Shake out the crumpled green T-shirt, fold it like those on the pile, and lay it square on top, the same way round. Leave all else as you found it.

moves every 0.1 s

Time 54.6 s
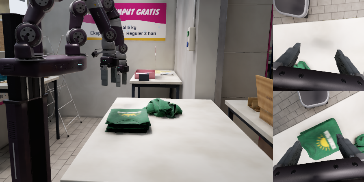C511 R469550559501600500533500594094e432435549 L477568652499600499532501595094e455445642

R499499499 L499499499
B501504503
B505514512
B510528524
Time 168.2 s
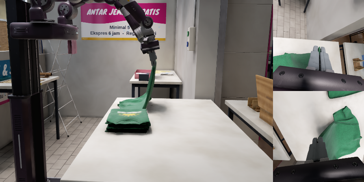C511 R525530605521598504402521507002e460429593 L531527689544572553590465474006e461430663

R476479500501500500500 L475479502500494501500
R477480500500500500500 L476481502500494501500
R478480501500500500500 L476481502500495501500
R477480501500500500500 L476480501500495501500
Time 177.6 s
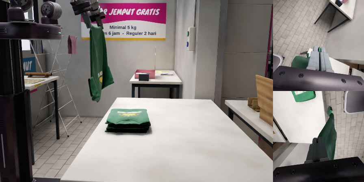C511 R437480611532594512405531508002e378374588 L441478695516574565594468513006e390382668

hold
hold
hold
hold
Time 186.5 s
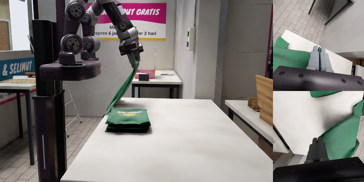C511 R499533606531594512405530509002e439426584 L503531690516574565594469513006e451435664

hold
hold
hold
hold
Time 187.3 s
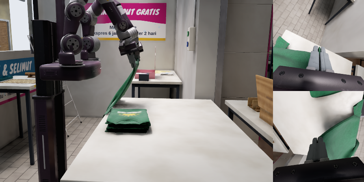C511 R499533606531594512405530509002e439426584 L503531690516574565594469513006e451434664

hold
hold
R503502500 L503502500
R507505499500500501500 L508505499499500500500
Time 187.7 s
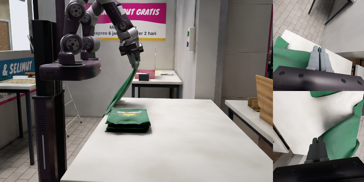C511 R500534607531594512405530509002e440426584 L504532690516574565594469513006e452435664

R512509499499500501500 L513509499499501501500
R516511498499500501500 L517511499499502501500
R518512498499500501500 L519512499498502500500
R518512499499500501500 L519512499498501500500
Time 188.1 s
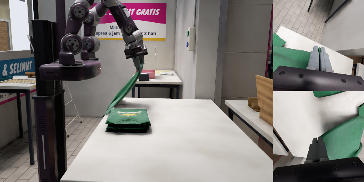C511 R507539606529595511404528508002e448429586 L512537690516576563595470512006e459438663

R517512499498500501500 L518512499498501500500
R516512498498500501500 L518512498498502500500
R516511498499500501500 L518512498498502500500
R517511498499500501500 L518512499
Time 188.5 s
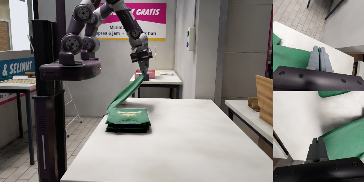C511 R515544605527596509404526508002e457434588 L520542689517578561595471511006e466442663

R517512499499500501500 L518512499498501500500
R517513499499501501500 L517512499498502500500
R516513498499501501500 L517512498498502500500
R516513498499500502500 L517513498498502500500
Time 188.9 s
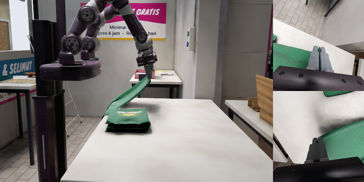C511 R521549605525597507403524508002e465439590 L527547689517579559596472510006e473447662

R515513499 L516513499
R515513499499500501500 L516514499499502501500
R515513498499500501500 L516514499498502501500
R515514498499500502500 L515515499
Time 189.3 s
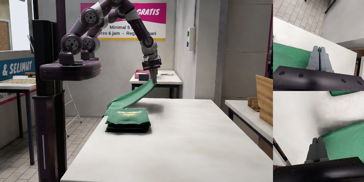C511 R529556604522597506403521507002e473446591 L535555689517581556596474508006e480453662

R514515499499500502500 L515515498498501500500
R514516499 L515515498498502500500
R514516499499500501500 L515515499498502500500
R514516499499500502500 L514516499498502500500
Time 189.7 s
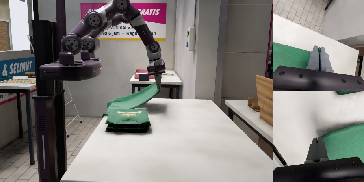C511 R536563604519598504402519507002e480453591 L541562688517582554597475507006e486459663

R514516499 L514516499
R513516498500500501500 L514516499499502500500
R513516498500500501500 L514517498498502500500
R514516498499500502500 L514517498498502500500
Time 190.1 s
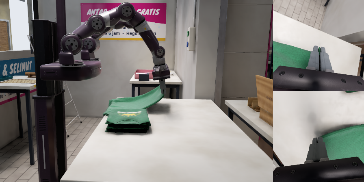C511 R542571604516599504402516507002e486462592 L548569688518584551597476505006e491467663

R514517499 L514516499
R513516499500500501500 L513516499498501500500
R510513499500500501500 L511513499498501500500
R507508499 L508508499499501500500
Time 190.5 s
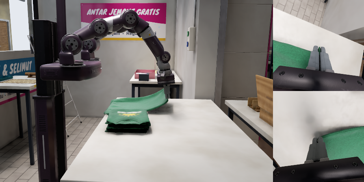C511 R547577603514599503401514507002e491470592 L553576687518585549597477504006e496474664

R503504499 L503503499
R500500499500500500500
hold
hold
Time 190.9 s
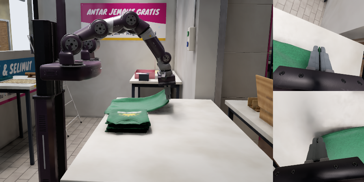C511 R548578603514599503401514507002e491472592 L554577687518585549597477504006e496475663

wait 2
R499500500
R500500500 L500498500
hold
L499499500
hold
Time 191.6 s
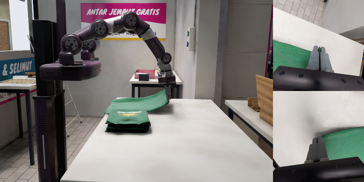C511 R549578603514599503401514507002e492473592 L554577687518585549597477504006e496475664

hold
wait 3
B504500500
B513500500
B527501501
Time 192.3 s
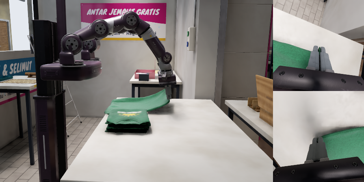C511 R550577603514599503401514507002e494473592 L555576687519585549597476504006e499475663

R502501499500500501500 B539501502
B548501502
B550501501
B547501501
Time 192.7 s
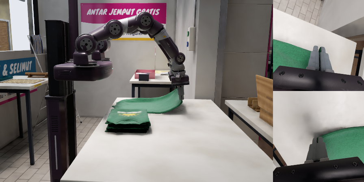C511 R570578603513599503401513506002e512473591 L575577687518585549597477504006e517476663

B539501501
B527501501
B513501501
hold
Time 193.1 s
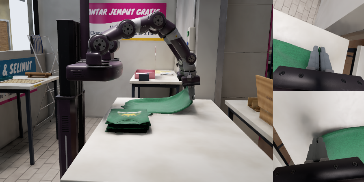C511 R582578603513599503401513506002e524472591 L587577687518585549597477505006e528475663

hold
hold
hold
hold
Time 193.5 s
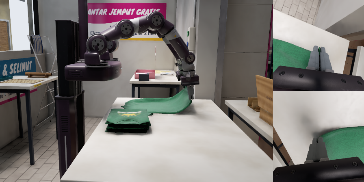C511 R581578603514599503401513506002e524473591 L586576687518585549597477505006e528475663

hold
hold
hold
hold
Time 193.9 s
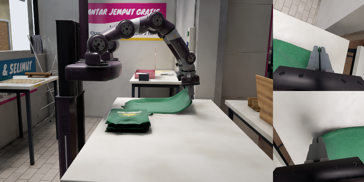C511 R581578603514599503401514506002e524472591 L586576687518585549597477505006e528475663

hold
R501502499 L501502499500500501500
R502505499 L503505499500501501500
R504508499500500501500 L505508499500502502500
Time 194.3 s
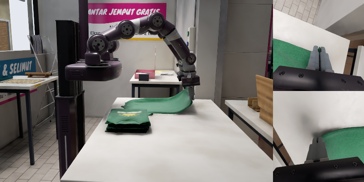C511 R582579603513599503401513506002e525474591 L587578687518585549597478504006e529477663

R506510499 L506511500499502503500
R507512499500500501500 L508512499499502504500
R506512500499501501500 L507513499499502503500
R505512499499501501500 L507512499499503503500
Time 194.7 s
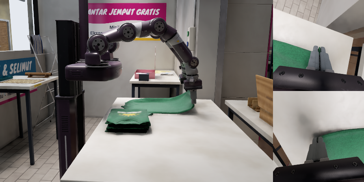C511 R585584603511599502401511507002e527481591 L590583687515587548598483502006e532483663

R505512499500500501500 L506512499500503503500
R505512499500500501500 L506512499500502503500
R505513499500500501500 L505512499499502503500
R504514499500500501500 L504512499499503503500
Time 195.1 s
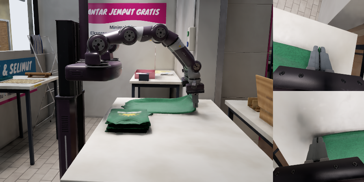C511 R587590602509600502401509507002e529488591 L593589686512588547599488498006e535491663

R503514499500500501500 L504511500499503503500
R503513499500500501500 L503511500499503503500
R503513499500500501500 L503511499499502503500
R502512500500500501500 L503509499500502503500
